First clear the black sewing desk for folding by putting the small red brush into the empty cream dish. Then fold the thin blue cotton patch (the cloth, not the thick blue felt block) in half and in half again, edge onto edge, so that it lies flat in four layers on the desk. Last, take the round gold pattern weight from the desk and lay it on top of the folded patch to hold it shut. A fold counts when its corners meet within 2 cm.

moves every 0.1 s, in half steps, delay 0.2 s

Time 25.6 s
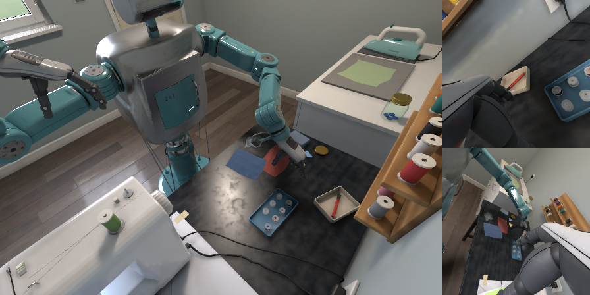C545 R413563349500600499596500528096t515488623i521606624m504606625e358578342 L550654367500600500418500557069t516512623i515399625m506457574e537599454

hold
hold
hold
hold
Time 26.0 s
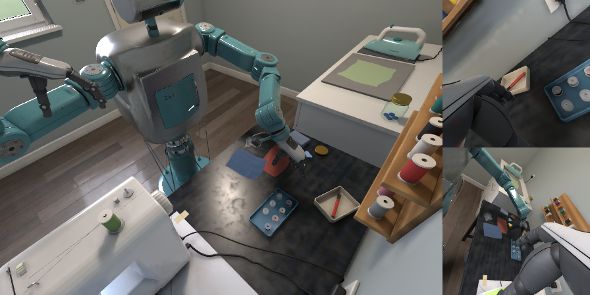C545 R413562349500600499596500528096t515488623i521606624m504606625e358577342 L550654367500600500418500557069t516512623i515399625m506457574e536599454

hold
L489502509t499490501i500504500
L475504520t499485501i500509500
L460508533t500484501i500509500
L448510541t500486501i500506499
L436514548t500486500i500508499
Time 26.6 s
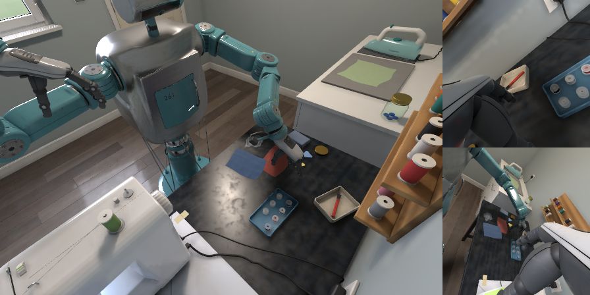C545 R413562349500600499596500528096t515488623i521606624m504606625e358577342 L548654369500600500418500557057t515503624i515404627m506457574e537599456

L433514553t500488500i500510500e509512526
L437514550t500490500i500511500e507510521
L448510541t500491500i500512500e503510513
R500500500501500502500 L462508529t500492500i500512500
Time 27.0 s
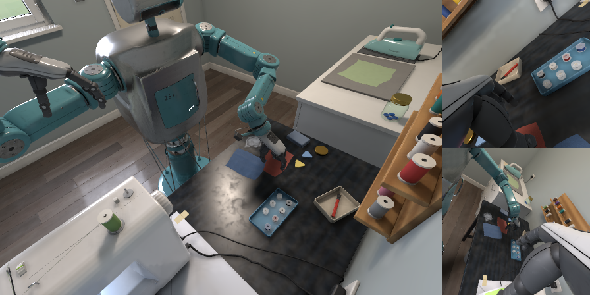C545 R413562349500600499596500528096t515488623i521606624m504606625e358577342 L537656377500600499418500557037t515487625i515414625m506456574e540603462

L474506519t500499500i500505500
L486504511t500497499i500505499
Lt500499500i500503500
Lt500496500i500504500
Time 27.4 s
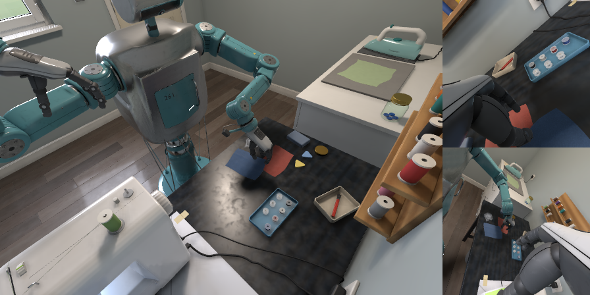C545 R413562349500600500596500528096t515488623i521606624m504606625e358577342 L526658385500600499418500557019t515477625i515429626m506457574e540605465

Lt500499500i500501500
Lt500494499i500506499m500500499
L497500500t500499500i500502500m500500501
L483500511t500496499i500505499m500500499
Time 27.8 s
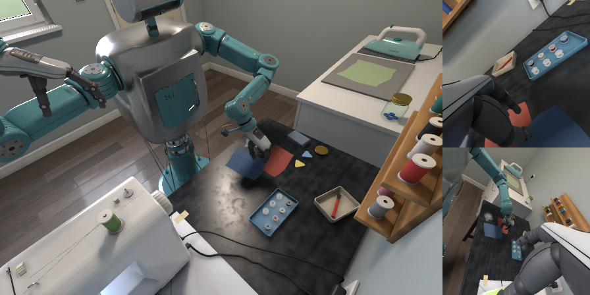C545 R413562349500600500596500528096t515488623i521606624m504606625e359577342 L526659386500600500418500557015t515474624i515432625m507457574e540605465

L466500525t500501500i500499500m500500501
L447500539
L431500552e494512502
L427500556e492514499
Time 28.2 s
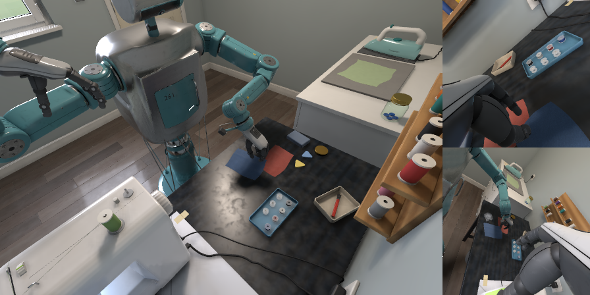C545 R413562349500600500596500528096t515488623i521606624m504606625e358577342 L522658388500600499418500557010t515471624i516436625m507457573e540606465

L430500550e488516495
L445502540
L464500525
L482500513
